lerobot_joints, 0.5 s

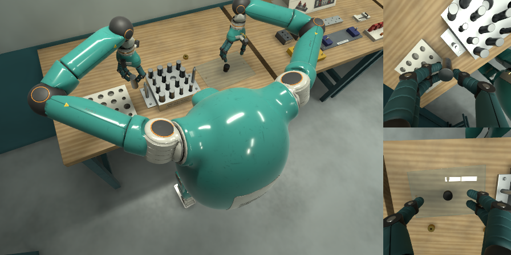R joints 74 72 -57 108 101 -100 -38, 389 -274 991, -18 -1 -98, -3 100 0, 83, tips 0 -55 145, 12 46 146, -12 46 146. L joints 84 71 -57 118 -79 98 -69, 384 217 1050, 0 0 -100, -71 -70 0, 18, tips 0 18 145, 12 -18 146, -12 -17 147. Torso joints 486. Base. Camera -211 302 1771, 37 -26 -89, -43 -90 8
{"right_j1.pos": 73.6, "right_j2.pos": 72.1, "right_j3.pos": -56.8, "right_j4.pos": 108.5, "right_j5.pos": 100.7, "right_j6.pos": -100.5, "right_j7.pos": -38.0, "right_grip.pos": 66, "right_thumb_x.pos": 0.0, "right_thumb_y.pos": -54.7, "right_thumb_z.pos": 145.4, "right_index_x.pos": 11.5, "right_index_y.pos": 45.7, "right_index_z.pos": 146.5, "right_middle_x.pos": -11.5, "right_middle_y.pos": 45.7, "right_middle_z.pos": 146.5, "left_j1.pos": 83.7, "left_j2.pos": 71.3, "left_j3.pos": -56.5, "left_j4.pos": 118.1, "left_j5.pos": -78.7, "left_j6.pos": 98.2, "left_j7.pos": -68.7, "left_grip.pos": 15, "left_thumb_x.pos": 0.0, "left_thumb_y.pos": 17.8, "left_thumb_z.pos": 145.2, "left_index_x.pos": 11.5, "left_index_y.pos": -17.9, "left_index_z.pos": 146.3, "left_middle_x.pos": -11.5, "left_middle_y.pos": -17.4, "left_middle_z.pos": 146.6, "t1.pos": 486.4, "forward.pos": 0.0, "left.pos": 0.0, "turn_left.pos": 0.0}

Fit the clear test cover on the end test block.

{"right_j1.pos": 67.5, "right_j2.pos": 73.4, "right_j3.pos": -57.5, "right_j4.pos": 113.7, "right_j5.pos": 90.3, "right_j6.pos": -90.7, "right_j7.pos": -38.5, "right_grip.pos": 43, "right_thumb_x.pos": 0.0, "right_thumb_y.pos": -38.4, "right_thumb_z.pos": 145.5, "right_index_x.pos": 11.5, "right_index_y.pos": 30.4, "right_index_z.pos": 146.5, "right_middle_x.pos": -11.5, "right_middle_y.pos": 30.4, "right_middle_z.pos": 146.5, "left_j1.pos": 93.8, "left_j2.pos": 50.6, "left_j3.pos": -60.9, "left_j4.pos": 106.2, "left_j5.pos": -80.1, "left_j6.pos": 100.5, "left_j7.pos": -58.3, "left_grip.pos": 3, "left_thumb_x.pos": 0.0, "left_thumb_y.pos": 0.7, "left_thumb_z.pos": 138.1, "left_index_x.pos": 11.5, "left_index_y.pos": -5.5, "left_index_z.pos": 141.9, "left_middle_x.pos": -11.5, "left_middle_y.pos": -4.2, "left_middle_z.pos": 142.1, "t1.pos": 486.4, "forward.pos": 0.0, "left.pos": 0.0, "turn_left.pos": 0.0}
